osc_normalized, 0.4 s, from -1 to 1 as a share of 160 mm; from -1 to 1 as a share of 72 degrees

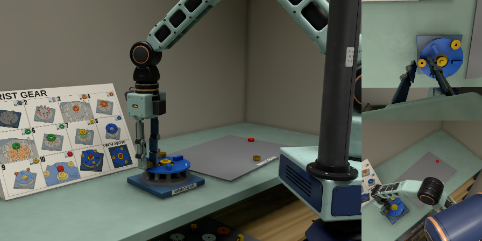R 274 462 89, 0 0 -100, 76 -65 0, 37. Base. Camera -691 492 386, 97 -12 -19, -12 -99 0

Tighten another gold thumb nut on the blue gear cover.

[0.000, -0.007, 0.002, 0.002, 0.001, 0.632, 0.46, 0.000, 0.000, 0.000]
